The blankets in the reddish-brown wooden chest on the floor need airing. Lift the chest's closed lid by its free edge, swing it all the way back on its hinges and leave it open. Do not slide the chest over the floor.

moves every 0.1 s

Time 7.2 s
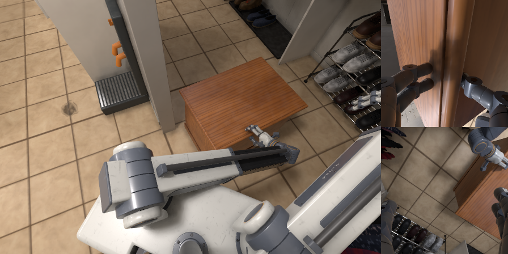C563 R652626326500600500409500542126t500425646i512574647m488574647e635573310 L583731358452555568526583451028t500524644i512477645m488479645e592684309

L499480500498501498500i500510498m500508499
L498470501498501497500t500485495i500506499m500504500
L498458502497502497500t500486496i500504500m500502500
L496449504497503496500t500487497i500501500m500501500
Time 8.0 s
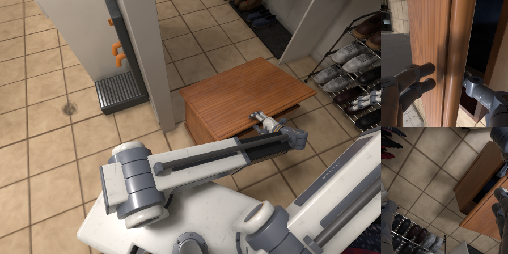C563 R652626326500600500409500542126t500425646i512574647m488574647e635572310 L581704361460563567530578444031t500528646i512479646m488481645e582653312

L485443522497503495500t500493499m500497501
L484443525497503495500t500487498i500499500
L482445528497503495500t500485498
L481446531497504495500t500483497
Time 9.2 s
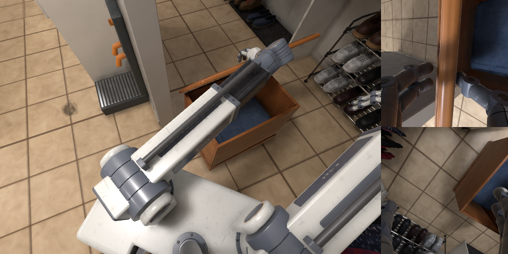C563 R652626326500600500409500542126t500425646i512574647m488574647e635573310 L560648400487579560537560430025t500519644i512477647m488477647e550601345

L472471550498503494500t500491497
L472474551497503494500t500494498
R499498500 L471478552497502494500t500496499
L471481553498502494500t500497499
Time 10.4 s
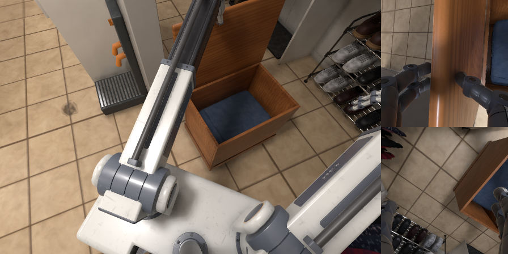C563 R653626326500600500409500542126t500425646i512574647m488574647e635572310 L531633453509585552542544421028t500522645i512476647m488477647e517584399

L491500514t500501500
L494499509t500501500
L496498505500500499500t500501500
hold
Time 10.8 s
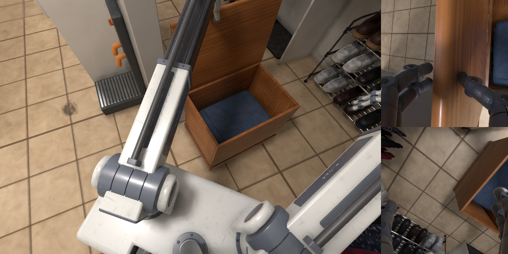C563 R653626326500600500409500542126t500425646i512574647m488574647e635572310 L528633458512585551543542420032t500526646i512476647m488477647e514584404

hold
L499500501
Lt500497500
Lt500502500i500495500m500495500
L499498501t500509500i500490500m500489500
L499497501t500503500i500496500m500496500
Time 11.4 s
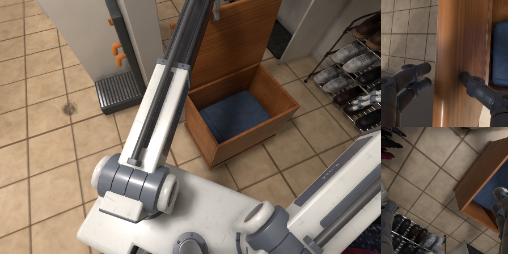C563 R653626326500600500409500542126t500425646i512574647m488574647e635572310 L528633459512585550543541420040t500530646i512472647m488473647e514584404

L499493499t500510499i500491500m500491500
L499488497t500504500i500496500m500496500
L498478495t500510500i500489500m500488500
L498470492t500502500i500496500m500496500
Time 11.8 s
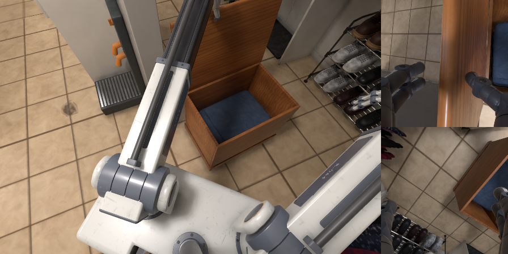C563 R653626326500600500409500542126t500425646i512574647m488574647e635572310 L528629458512585551543541420056t500538646i512465647m488465647e514580403

L498462484t500509500i500489500m500489500
L500460476t500503500i500496500m500496500
L503462468t500511500i500489500m500489500
L505467464t500517500i500484500m500484500
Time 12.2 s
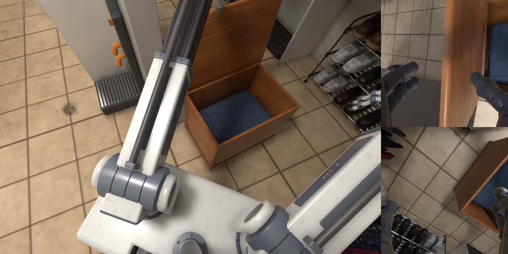C563 R653626326500600500409500542126t500425646i512574647m488574647e635572310 L528616452512585551543542420070t500544646i512457647m488457647e514568396

L504475468t500524500i500480500m500477500
L503482476t500524499i500481500m500481500
L502490487t500513500
Lt500505500i500489499m500491499
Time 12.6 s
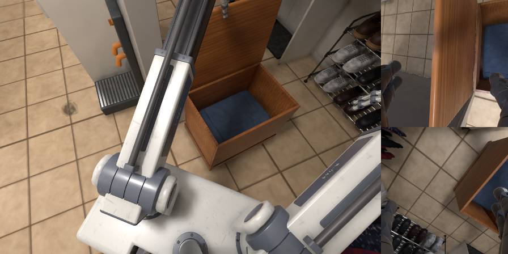C563 R653626326500600500409500542126t500425646i512574647m488574647e635572310 L530607440512585551543542420121t500571646i512434647m488433647e515562386

Lt500504499
Lt500502500
Lt500501500
hold
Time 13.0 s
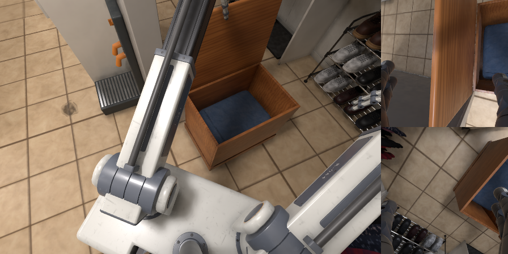C563 R653626326500600500409500542126t500425646i512574647m488574647e635572310 L530606440512585551543541420126t500576646i512426646m488426646e515562386

hold
hold
L499498499
hold
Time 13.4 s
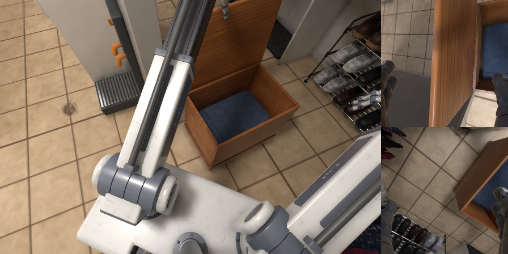C563 R653626326500600500409500542126t500425646i512574647m488574647e635572310 L530606440512585551543541420126t500575646i512426646m488426646e515562387

hold
hold
hold
hold
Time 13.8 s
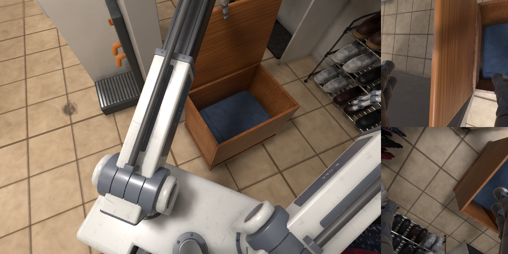C563 R653626326500600500409500542126t500425646i512574647m488574647e635572310 L530606440512585551543541420126t500575646i512426646m488426646e515562386

done
